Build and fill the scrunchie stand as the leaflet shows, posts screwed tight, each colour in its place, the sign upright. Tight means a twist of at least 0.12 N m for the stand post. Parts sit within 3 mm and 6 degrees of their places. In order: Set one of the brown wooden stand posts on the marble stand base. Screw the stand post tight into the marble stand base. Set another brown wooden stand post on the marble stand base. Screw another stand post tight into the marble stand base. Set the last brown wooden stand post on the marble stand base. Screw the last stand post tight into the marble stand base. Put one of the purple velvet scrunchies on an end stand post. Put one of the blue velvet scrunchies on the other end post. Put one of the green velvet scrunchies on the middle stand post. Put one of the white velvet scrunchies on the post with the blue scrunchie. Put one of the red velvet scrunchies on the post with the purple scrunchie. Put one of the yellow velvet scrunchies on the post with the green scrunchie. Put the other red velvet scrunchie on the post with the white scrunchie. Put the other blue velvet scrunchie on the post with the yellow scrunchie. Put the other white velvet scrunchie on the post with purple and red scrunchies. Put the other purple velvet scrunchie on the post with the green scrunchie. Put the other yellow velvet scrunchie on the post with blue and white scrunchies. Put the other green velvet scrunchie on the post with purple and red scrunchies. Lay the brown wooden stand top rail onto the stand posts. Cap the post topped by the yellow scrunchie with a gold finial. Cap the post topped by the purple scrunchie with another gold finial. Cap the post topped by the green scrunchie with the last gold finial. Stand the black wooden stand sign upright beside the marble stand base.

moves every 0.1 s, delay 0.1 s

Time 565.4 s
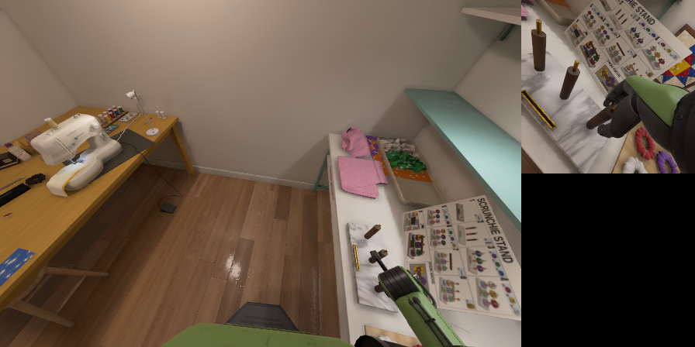C548 R613678278499600500598501518039t515520625i524574625m506573625r490541566e598611201 E505548

R500500500501480500500
R500500500501481500500
R499500500500481500500
R499500501500480500500
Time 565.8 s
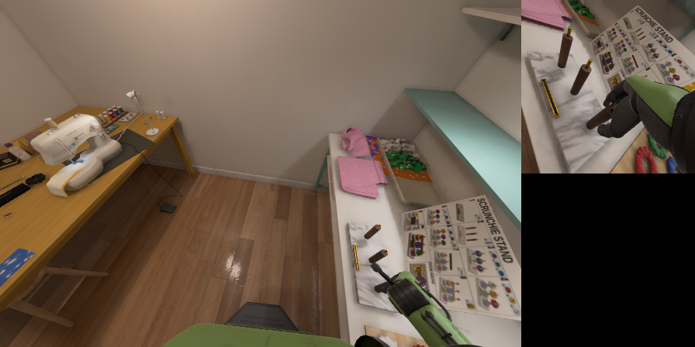C548 R612678278500600501589500545039t515520625i524574625m506573625r490541566e603602197 E505548

R500500501500480500500
R501500500500480500500
R500500500500480500500
R500500500500480500500
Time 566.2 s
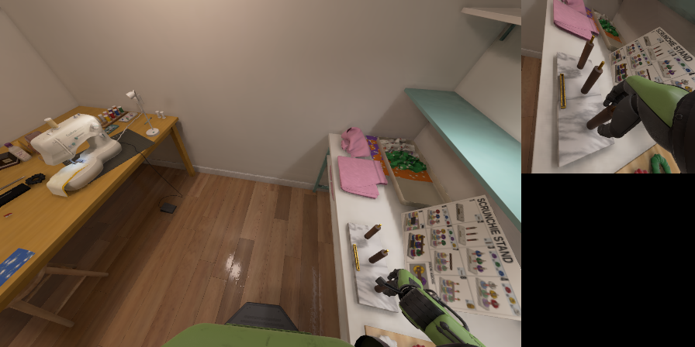C548 R612678278500600501572499570039t515520625i524574625m506573625r490541566e610593197 E505548

R500500500500480501500
R500500500500480501500
R500500500499480500500
R500500500499481500500
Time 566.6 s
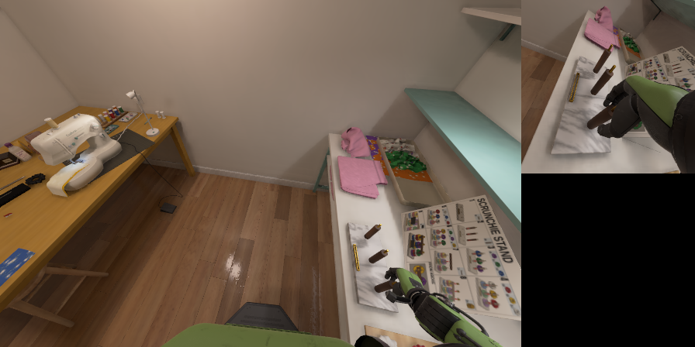C548 R612678278499600500548500588039t515520625i524574625m506573625r490541566e616584200 E505548

R500500500500481500500
R500500500500480500500
R500500500500480500500
R500499500501481500500
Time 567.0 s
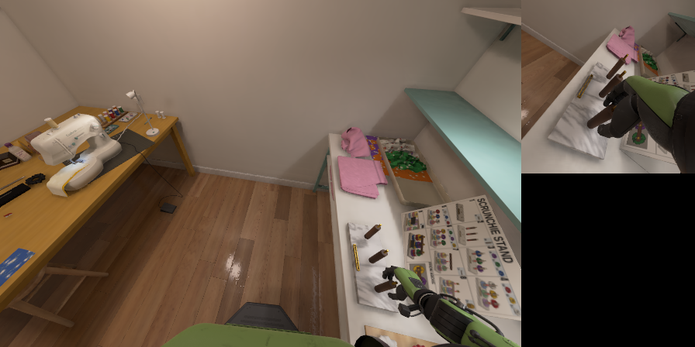C548 R612678278500600500521500598039t515520625i524574625m506573625r490541566e619578204 E505548

R500500499501485500500
R500500499501489500500
hold
hold
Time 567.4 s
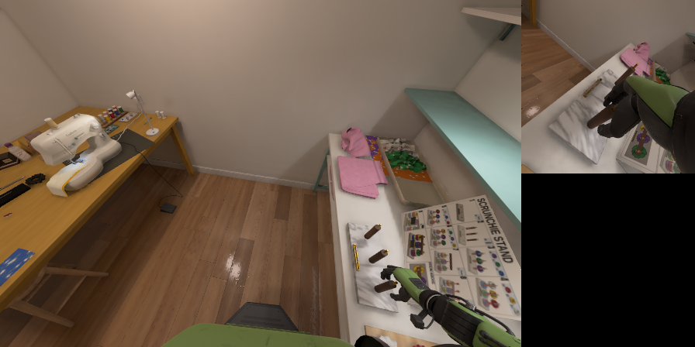C548 R612678277500600501504499600039t515520625i524574625m506573625r490541566e621576205 E505548

R500500500500500500500
hold
Rt500505500i500495500m500497501
Rt500512500i500489500m500489501
Rt501512498i499494499m500495499r500500499
R500500500500503500500t500503500i499497500m500497500r500499500
